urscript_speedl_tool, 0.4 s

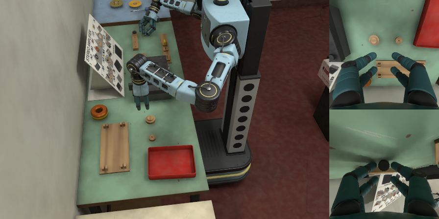R -172 1179 1795, -40 62 -67, 79 -13 -60, 29, tips 18 -23 131, 19 22 131, -19 22 131, -19 -22 131. L -138 1038 1017, 1 100 0, 10 0 -99, 31, tips 19 24 131, 19 -24 131, -19 -23 131, -19 23 131. Base. Camera 2030, -3 73 68, 100 4 0

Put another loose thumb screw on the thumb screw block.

speedl(in_tool([0.000, 0.000, 0.000, 0.00, 0.00, 0.00]), a=5) # right
rq_move(210) # right
set_thumb([0.000, 0.015, 0.000]) # right
set_index([0.000, -0.014, 0.000]) # right
set_middle([0.000, -0.013, -0.001]) # right
set_ring([0.000, 0.014, 0.000]) # right
speedl(in_tool([0.000, 0.000, 0.000, 0.00, 0.00, 0.00]), a=5) # left
rq_move(184) # left
set_thumb([0.000, 0.000, 0.000]) # left
set_index([0.000, 0.000, 0.000]) # left
set_middle([0.000, 0.000, 0.000]) # left
set_ring([0.000, 0.000, 0.000]) # left
set_base([0.000, 0.000, 0.000])
